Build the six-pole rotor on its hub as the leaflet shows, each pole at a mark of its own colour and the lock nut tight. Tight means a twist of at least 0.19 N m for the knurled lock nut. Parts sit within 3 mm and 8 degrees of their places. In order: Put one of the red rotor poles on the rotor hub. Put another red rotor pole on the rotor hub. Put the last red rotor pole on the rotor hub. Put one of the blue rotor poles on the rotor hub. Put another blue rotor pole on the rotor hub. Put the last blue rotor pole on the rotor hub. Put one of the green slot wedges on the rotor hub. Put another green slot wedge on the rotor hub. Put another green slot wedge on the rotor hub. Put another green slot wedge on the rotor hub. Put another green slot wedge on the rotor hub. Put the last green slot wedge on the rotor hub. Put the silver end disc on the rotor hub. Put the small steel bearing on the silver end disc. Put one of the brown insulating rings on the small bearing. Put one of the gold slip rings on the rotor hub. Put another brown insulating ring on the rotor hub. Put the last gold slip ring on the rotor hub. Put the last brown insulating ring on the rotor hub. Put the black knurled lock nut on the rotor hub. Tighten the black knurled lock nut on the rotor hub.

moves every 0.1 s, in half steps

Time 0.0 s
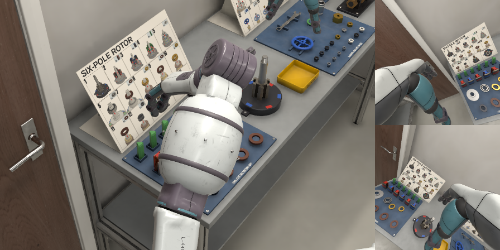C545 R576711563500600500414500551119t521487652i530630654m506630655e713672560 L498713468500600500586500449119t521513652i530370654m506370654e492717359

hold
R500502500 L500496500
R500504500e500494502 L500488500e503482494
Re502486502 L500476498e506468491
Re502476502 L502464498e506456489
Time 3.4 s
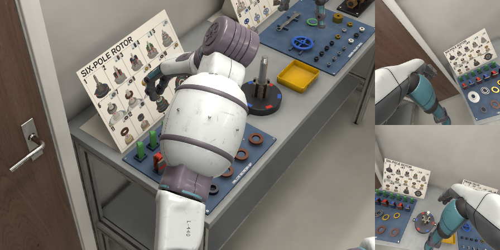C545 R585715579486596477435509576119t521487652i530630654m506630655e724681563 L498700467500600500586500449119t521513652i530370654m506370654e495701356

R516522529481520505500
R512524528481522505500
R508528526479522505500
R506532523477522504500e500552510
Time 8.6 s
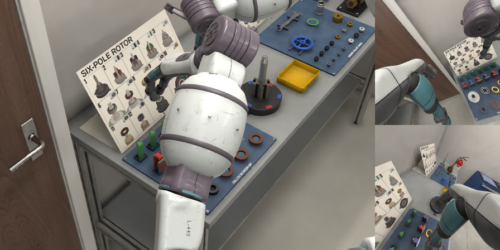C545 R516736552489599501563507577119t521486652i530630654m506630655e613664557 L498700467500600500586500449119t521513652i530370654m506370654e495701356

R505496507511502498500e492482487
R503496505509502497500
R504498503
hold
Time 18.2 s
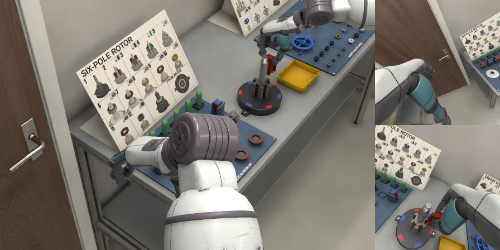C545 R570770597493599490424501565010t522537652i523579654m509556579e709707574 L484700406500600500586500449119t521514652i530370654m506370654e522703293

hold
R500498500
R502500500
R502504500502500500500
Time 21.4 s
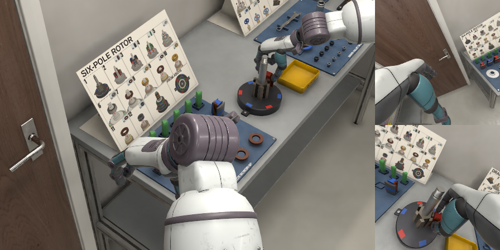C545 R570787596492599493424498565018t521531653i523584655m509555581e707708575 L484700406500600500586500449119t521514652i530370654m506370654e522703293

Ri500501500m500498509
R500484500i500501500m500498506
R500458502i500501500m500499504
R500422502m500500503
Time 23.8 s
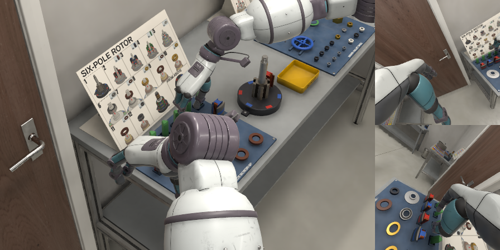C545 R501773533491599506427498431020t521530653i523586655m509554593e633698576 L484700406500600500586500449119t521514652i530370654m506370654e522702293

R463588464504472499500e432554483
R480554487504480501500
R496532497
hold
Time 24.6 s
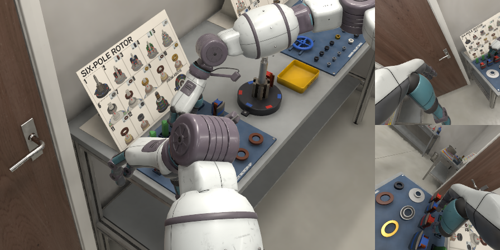C545 R497783530490599507436499423020t521530653i523586655m509554593e624707573 L484700406500600500586500449119t521514652i530370654m506370654e522702293

R500548498t500501500i500499500
R502556498t500504500i500496500e494524499
R500536500t500508500i500492500e498512500
R502520500t500510500i501490500
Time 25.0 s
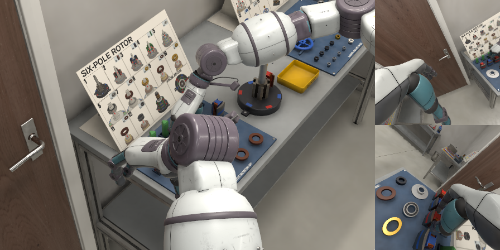C545 R497792530490599507436499423012t521535653i523581655m509554593e623711573 L484700406500600500586500449119t521514652i530370654m506370654e522703293

R502510498t501500500i500499500
Rt501506498i501494498m500500498
Rt502515495i502486495m500499496
R498500500t502521493i503481493
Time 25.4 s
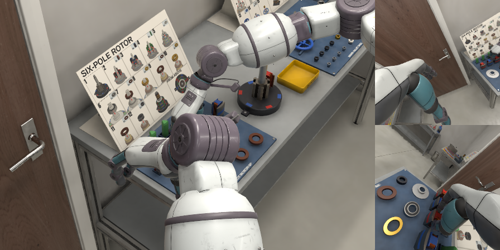C545 R498793530490599507436499423009t521537652i523578654m509554590e623711573 L484700406500600500586500449119t521514652i530370654m506370654e522703293

Rm500500496
Rt502521494i503480494m500500496
Rm500500496
Rm500500496
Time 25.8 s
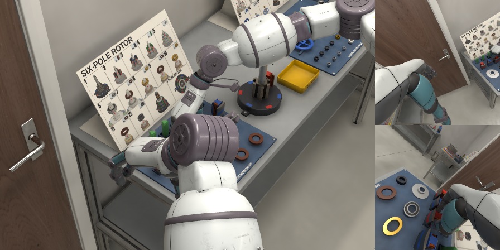C545 R498793530490599507436499423009t521537652i523578654m509554585e623711573 L484700406500600500586500449119t521514652i530370654m506370654e522703293

R500500500t503521494m500500496
hold
R500496500m500500497
R500488500
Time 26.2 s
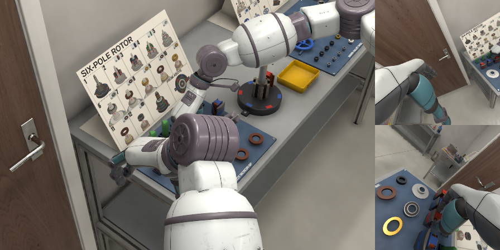C545 R498793530490599507436499423009t521537652i523578654m509554581e623711573 L484700406500600500586500449119t521514652i530370654m506370654e522703293

R500462500m500501498
R498428502e506464501
R499394504500502500500m500502498e512448502
R505372505500506498500e518434501
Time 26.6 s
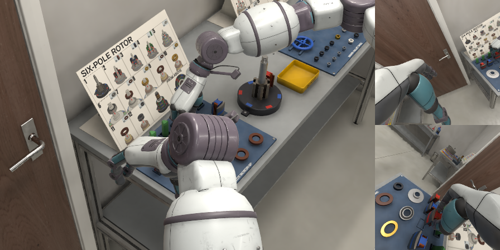C545 R497778530490599507435499424010t521537652i523579655m509556579e624705573 L484700406500600500586500449119t521514652i530370654m506370654e522702293

R530374517500510498500e541438509 Le500502500
R561388536500512500500e574446518
R594428556500520500500e607464526
R606448568498528500500e630474525 Le498500498
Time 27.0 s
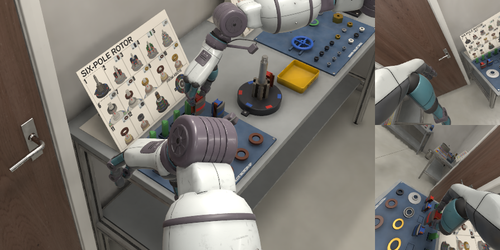C545 R510759538491599509427500432010t521537652i523579655m509556578e638695577 L484700406500600500586500449119t521514652i530370654m506370654e522703293

R614466573498530500500e633486520
R616488574498528498500e631504515
R611486575500524500500e631506507
R613492577500520498500e632512501
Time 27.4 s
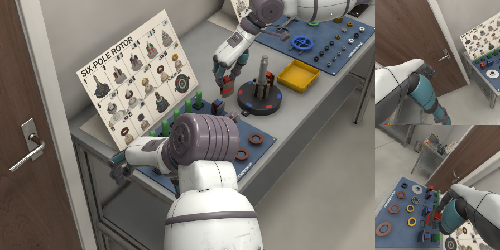C545 R533756553493599510416499446010t521537652i523579655m509556578e665694580 L484700406500600500586500449119t521514652i530370654m506370654e522702293

R615494578500520498500e631520495
R615488576500520500500e628522488
R614492571500522498500
R606498568500524498500
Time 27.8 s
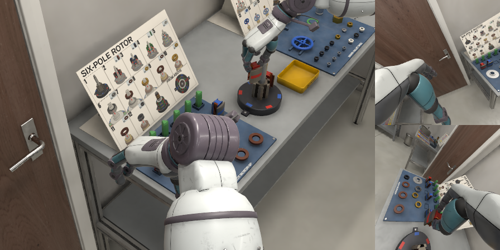C545 R556755569494599511409499459010t521537652i523579655m509556578e691699579 L484700406500600500586500449119t521514652i530370654m506370654e522702293

R587522561500520498500
R563546551
R537566534
R517572519
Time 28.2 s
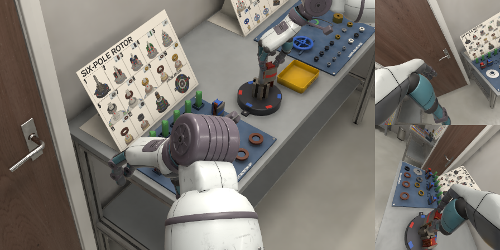C545 R567765578495599511406499466010t521537652i523579655m509556578e705705575 L484700406500600500586500449119t521514652i530370654m506370654e522703293

R505554507
R500526500
hold
hold
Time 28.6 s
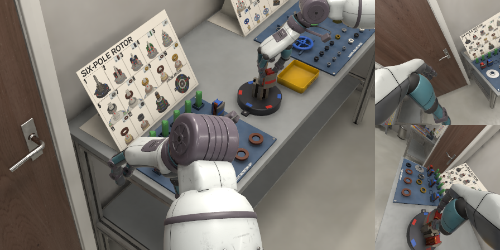C545 R567770578495599511406499465010t521537652i523579655m509556578e705707575 L484700406500600500586500449119t521514652i530370654m506370654e522703293

hold
hold
R500502500498502502500
R500506498496502501500
R502510498494500501500
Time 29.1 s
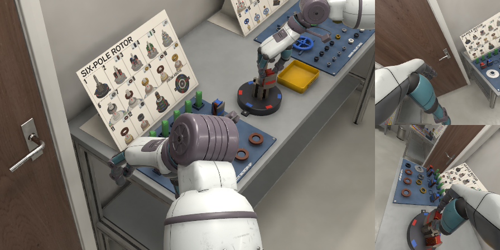C545 R567771578495599510406498466010t521537652i523579655m509556578e706707575 L484700406500600500586500449119t521514652i530370654m506370654e522703293

R502510502496500501500
R501510506498500502500
R499510504
R500510502
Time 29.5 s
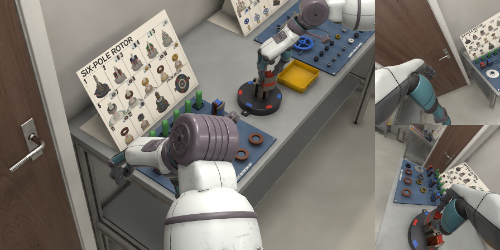C545 R567773579494600508406497466010t521537652i523579655m509556578e706708575 L484700406500600500586500449119t521514652i530370654m506370654e522703293

R500510500
R500510500
R500510498
R500510498
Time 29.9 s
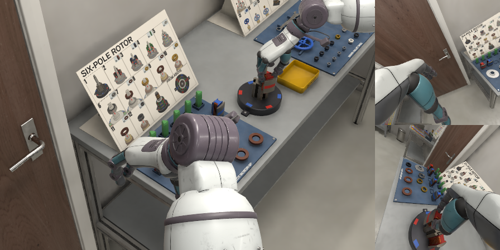C545 R567776579494600508406497466010t521537652i523579655m509556578e705708575 L484700406500600500586500449119t521514652i530370654m506370654e522703293

hold
hold
hold
hold
R500500500
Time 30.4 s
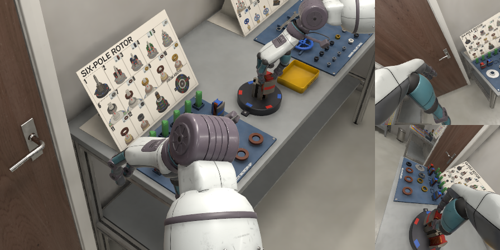C545 R567777579494600508406497466010t521537652i523579655m509556578e705708575 L484700406500600500586500449119t521514652i530370654m506370654e522703293

R500514500e495492503
R500528498e494496501
R498538498
R500542500t502515496i503484495
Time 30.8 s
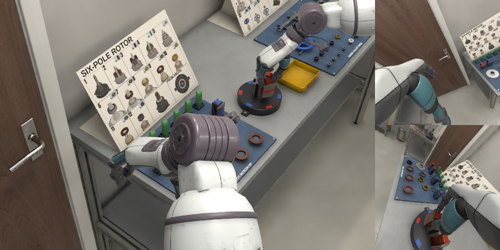C545 R567782579494600508406497466010t521537652i523579655m509556578e704708576 L484700406500600500586500449119t521514652i530370654m506370654e522703293

R500534500t501505499i501495499
R500522500t499500500i500501500
R500510498t500500499
R500504498t500500499i500501500
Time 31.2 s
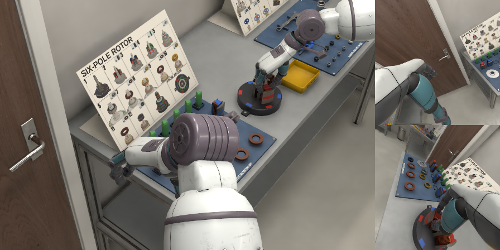C545 R567787579494600508406497466013t521535653i523580655m509556578e704709576 L484700406500600500586500449119t521514652i530370654m506370654e522703293

Ri500501500
R500502500t500498500i499503500
Rt500495501i499505500m500499504
Rt500494501m500498509
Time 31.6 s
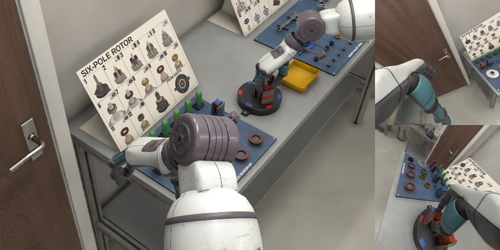C545 R567787578494600508406497466017t521533653i523583655m509556579e703709576 L484700406500600500586500449119t521514652i530370654m506370654e522703293

Rt500497501m500498509
Rt500499500i500501500m500500509
Rm500500503
R500486500m499500503
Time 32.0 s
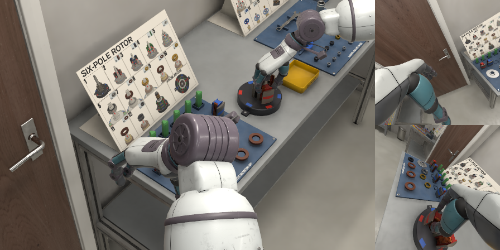C545 R567787578494600508406497466020t521530653i523586655m509554590e703709576 L484700406500600500586500449119t521514652i530370654m506370654e522703293

R500458500m499500503
R500422502
R500392502
R500372498
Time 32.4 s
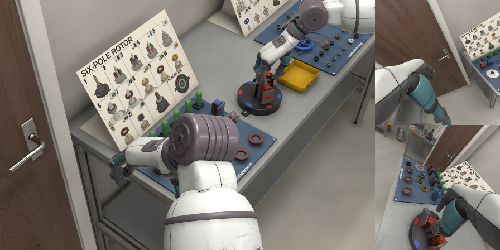C545 R567774579494599508406497466020t521530653i523586655m508554593e706708575 L484700406500600500586500449119t521514652i530370654m506370654e522703293

R499366494500498500500e502474498 Le498500500
R477386478500494500500
R440422456500488498500
R412466433500484498500e407462523 Le498500500
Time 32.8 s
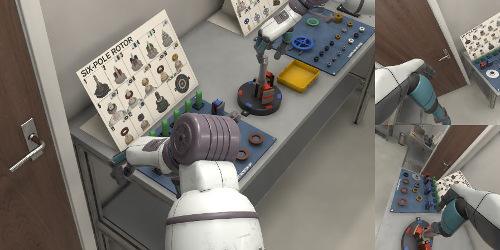C545 R563752574493599508407497463020t521530653i523586655m508554593e702702576 L485700406500600500586500449119t521514652i530370654m506370654e522703293

R397496422500482498500e397460522
R398512420500484500500
R402518419500486500500
R404518419502486502500e391480509
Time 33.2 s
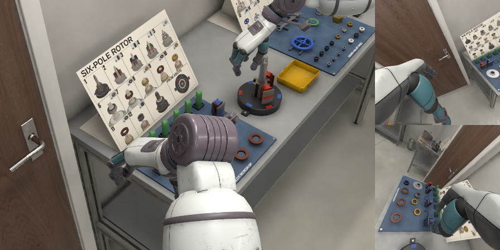C545 R543752559494600507412498452020t521530653i523586655m508554593e680696580 L484701406500600500586500449119t521514652i530370654m506370654e522703293

R399520421502486502500e386478504
R396522418502486502500e379484498
R396522416500486500500e378486492
R396524414500486500500e375490486 Le503496496
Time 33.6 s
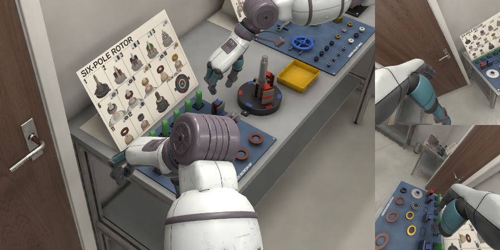C545 R523757542493599508417499444020t521530653i523586655m508554593e656692579 L484700406500600500586500449119t521514652i530370654m506370654e522703294

R394522418502484502500e375496482
R394522420502482502500e374502475
R398528418502480502500e374512467
R398534420502480502500e378524464 Le500502498
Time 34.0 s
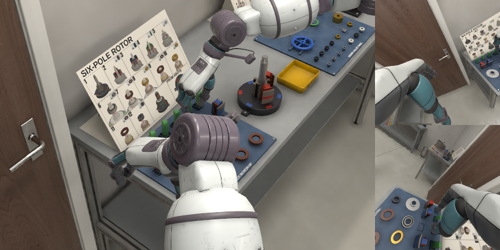C545 R503762525493599508425500434020t521530653i523586655m508554593e631692574 L484701406500600500586500449119t521514652i530370654m506370654e522703293

R399538423502482502500e385524459
R410562429502484500500e393540458
R417568436502488502500e402540456
R437576449502490502500e427544464
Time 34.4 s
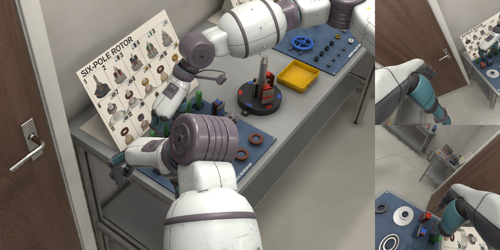C545 R484772510492599508433500426020t521530653i523586655m508554593e608699565 L484700406500600500586500449119t521514652i530370654m506370654e522703293

R465576468500492502500e453544476
R486558488500494502500
R496528499
hold
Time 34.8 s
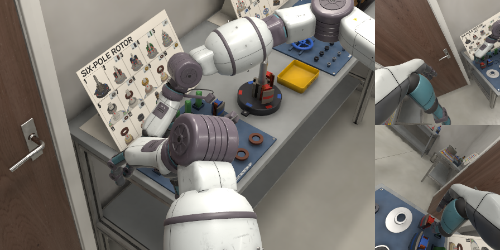C545 R479783506491599507436500423020t521530653i523586655m508554593e601705561 L484700406500600500586500449119t521514652i530370654m506370654e522702293

hold
hold
R502528500
R502550502t500502500i500498500
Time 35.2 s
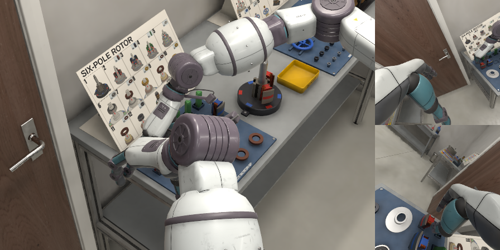C545 R479784506490599507436499423020t521530653i523586655m508554593e602706561 L484700406500600500586500449119t521514652i530370654m506370654e522702293

R501558504t500505500i500495500
R497538504t500508500i501491500e494514497
R500522500t500510500i501489500
R500510498t500506500i501494500
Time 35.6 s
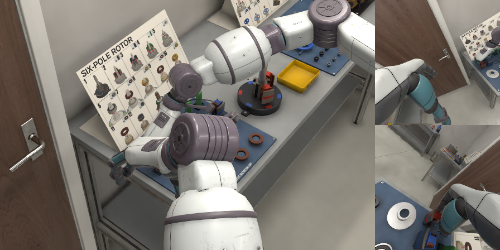C545 R479793507491599507436499423011t521536653i523579655m508554593e601710561 L484700406500600500586500449119t521514652i530370654m506370654e522702293

Rt501503499i501495499
Rt502512496i502487495m500500497
Rt503521493i503479492m501499496
Rt503523493i504478492
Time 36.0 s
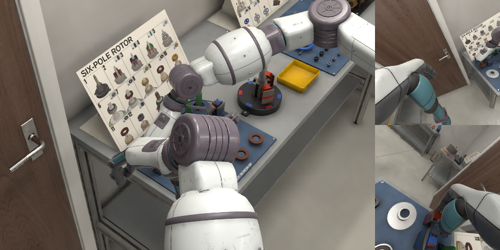C545 R479793506490599507436499423009t521536653i523578655m508554590e601710561 L484700406500600500586500449119t521514652i530370654m506370654e522702293

Rt503523493i504477492m500500496
Rm500500496
Rm500500496
R500502500m500500496
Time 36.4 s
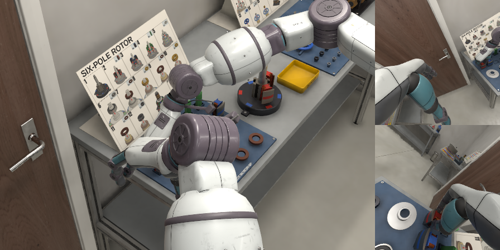C545 R479793506490599507436499423009t521537653i524578655m509554586e601711561 L484700406500600500586500449119t521514652i530370654m506370654e522702293

hold
R500498500m500500496
R502488500
R502466502m500501497
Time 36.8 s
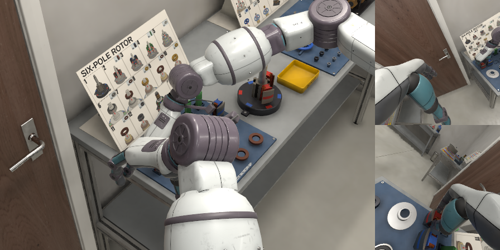C545 R479793506491599507436500423009t521537653i524578655m509554582e601710561 L484700406500600500586500449119t521514652i530370654m506370654e522702293

R497432504
R497400504500508500500e512442504
R500378502498518500500m500501499e516416503
R516374517496532499500
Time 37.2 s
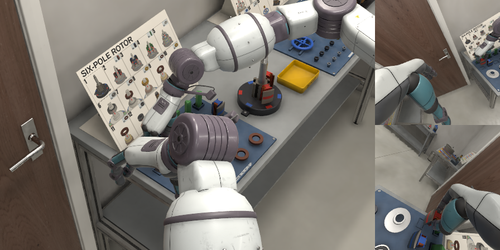C545 R479776507491599507432499427010t521536653i524578655m509555579e603700562 L484700406500600500586500449119t521514652i530370654m506370654e522702293

R539390545494546499500
R557424562494558499500e583412528 Le498500500
R555454562494564499500e578410517
R548474550494568499500e558416503
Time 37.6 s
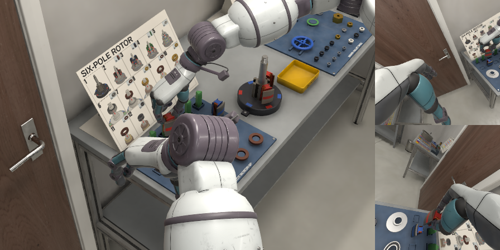C545 R488759517494600507410497457010t521536653i524577655m509556579e617682566 L484700406500600500586500449119t521514652i530370654m506370654e522703293

R547488546494570497500e552448506
R550484551494572497500e556476515
R566490570494574497500e562492520
R577490588496576497500e570488520
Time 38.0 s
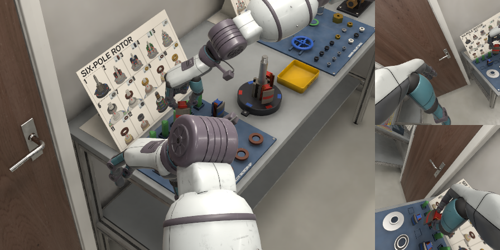C545 R498757528498600504400498504010t521536653i524577655m509556579e629676569 L484701406500600500586500449119t521514652i530370654m506370654e522703293

R583490597499578496500e564484515
R583492597499578494500e557488511
R582492594501578494500e549488508
R582496594501578492500e541492507
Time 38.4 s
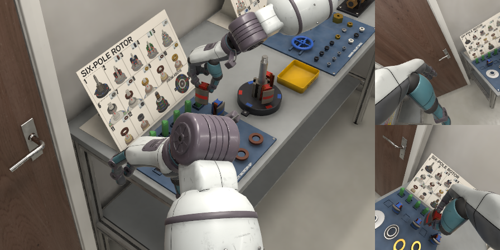C545 R515756548501600501416500555010t521536653i524577655m509556579e642674572 L484700406500600500586500449119t521514652i530370654m506370654e522703293

R584498595503578492500t504523493i503478493e535514512
R583498597503578492500
R586498595504578490500
R586494593504578490500e514496500
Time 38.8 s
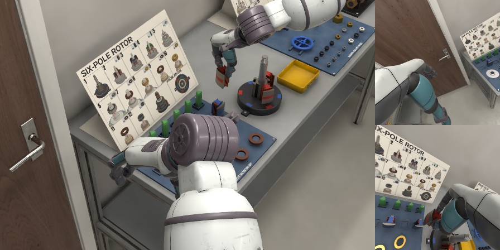C545 R531756567505600500456502590010t521537653i523578655m509556579e649677575 L484700406500600500586500449119t521514652i530370654m506370654e522703293

R581494588504578488500e506494499
R572498581506574489500e492494497
R556506566506566489500e482498497
R545524550506552491500e480506499
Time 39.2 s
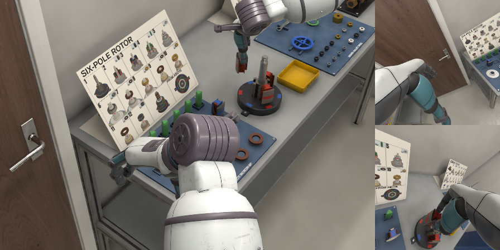C545 R546756583510600498505501600010t521537653i523578655m509556579e651676575 L484700406500600500586500449119t521514652i530370654m506370654e522703293

R540546539e501520506
R536564530501510496500e513528510
R528566517
R513554504500500498500
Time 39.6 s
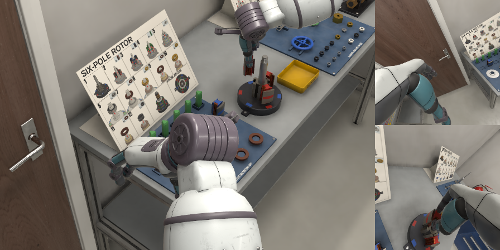C545 R553767589512599498518500598010t522537653i523578655m509556579e652681576 L484700406500600500586500449119t521514652i530370654m506370654e522703293

R504528499
hold
hold
hold
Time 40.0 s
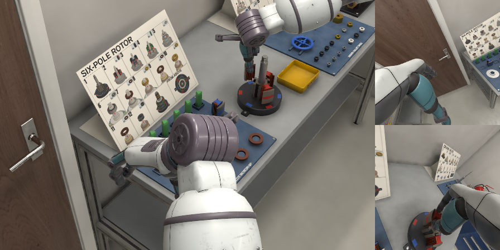C545 R553771589512599498518500598010t522537653i523578655m509556579e651683577 L484700406500600500586500449119t521514652i530370654m506370654e522703293

hold
hold
R500500500502500502500
R502504498503500505500
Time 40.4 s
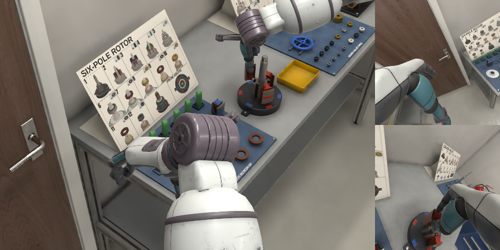C545 R553771589512599499518499598010t522537653i523578655m509556579e651683577 L484700406500600500586500449119t521514652i530370654m506370654e522703293

R506506499503498507500
R510508500503498505500
R510506500
R509508497
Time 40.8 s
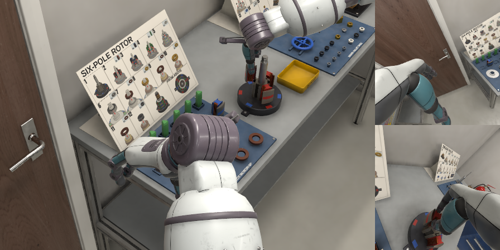C545 R555772589509600501517498599010t522537653i523578655m509556579e654684578 L484700406500600500586500449119t521514652i530370654m506370654e522703293

R504508499500500502500
R502512500
R500510500
R500510500
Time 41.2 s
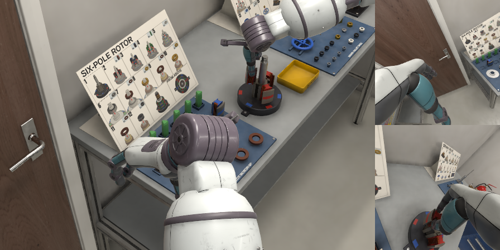C545 R555775589508600501517498599010t522537653i523578655m509556579e655685578 L484700406500600500586500449119t521514652i530370654m506370654e522703293

R500508500
R500506500
hold
hold
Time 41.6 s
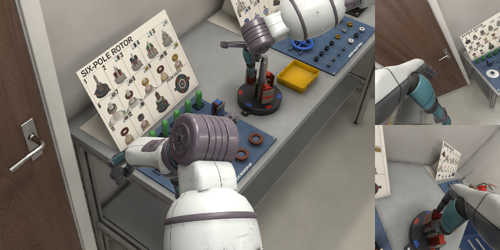C545 R555777589508600500517498599010t522537653i523578655m509556579e654686578 L484700406500600500586500449119t521514652i530370654m506370654e522703293

hold
R502512500
R500526500
R500540500
R500542500t502517495i503483494
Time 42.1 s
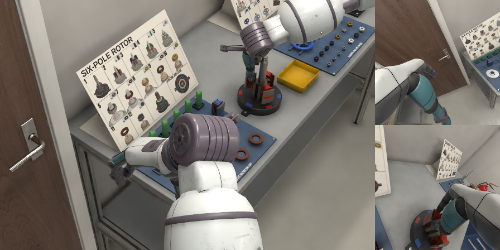C545 R555781589508600500517498599010t522537653i523578655m509556579e653688578 L484700406500600500586500449119t521514652i530370654m506370654e522703293

R500534500t501506499i501494499e491522503
R500522500t500499500i500501500e497524504
R500510500e501524504
R500502500i500501500e505520505
